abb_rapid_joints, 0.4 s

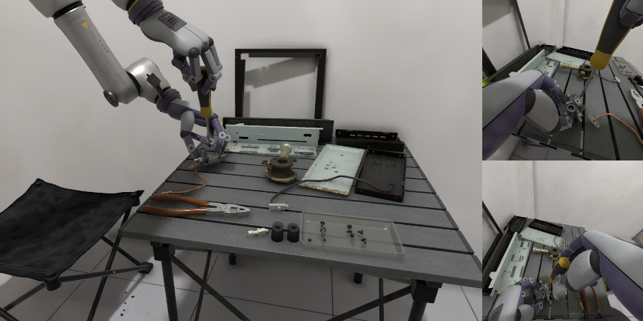R joints -29 79 68 110 -63 -19, 568 24 193, 34 11 -93, 22 -98 -4, 16, tips 13 35 136, 24 69 138, 5 64 136, -11 28 71. L joints 17 95 62 -111 -35 83, 601 62 23, -30 -55 -78, -88 48 0, 30, tips 17 -29 136, 24 -73 137, 6 -79 137, -11 -28 70. Camera 145 -487 320, 66 63 -40, 69 -72 -1
T_ROB_R: MoveAbsJ [-29.3,78.7,67.8,110.3,-62.8,-19.3], vmax, fine, tool0;
T_ROB_R: g_MoveTo 15.6;
T_ROB_R: Set_thumb [13.2,34.6,136.3];
T_ROB_R: Set_index [24.0,69.2,137.9];
T_ROB_R: Set_middle [5.5,64.3,136.1];
T_ROB_R: Set_ring [-11.0,28.0,70.6];
T_ROB_L: MoveAbsJ [17.0,94.6,61.7,-111.5,-34.7,82.8], vmax, fine, tool0;
T_ROB_L: g_MoveTo 30.4;
T_ROB_L: Set_thumb [16.9,-29.0,136.2];
T_ROB_L: Set_index [24.5,-73.2,136.9];
T_ROB_L: Set_middle [5.5,-78.6,137.2];
T_ROB_L: Set_ring [-11.0,-28.0,70.4];

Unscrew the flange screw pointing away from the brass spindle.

T_ROB_R: MoveAbsJ [-28.0,86.4,47.1,126.3,-79.2,-16.6], vmax, fine, tool0;
T_ROB_R: g_MoveTo 0.6;
T_ROB_R: Set_thumb [13.6,48.5,131.9];
T_ROB_R: Set_index [24.0,61.2,136.3];
T_ROB_R: Set_middle [5.5,58.1,133.1];
T_ROB_R: Set_ring [-11.0,28.0,70.9];
T_ROB_L: MoveAbsJ [17.1,95.2,61.3,-111.5,-34.6,82.6], vmax, fine, tool0;
T_ROB_L: g_MoveTo 15.3;
T_ROB_L: Set_thumb [12.9,-48.0,131.2];
T_ROB_L: Set_index [25.5,-69.1,136.0];
T_ROB_L: Set_middle [4.5,-62.6,131.1];
T_ROB_L: Set_ring [-11.0,-28.5,70.6];
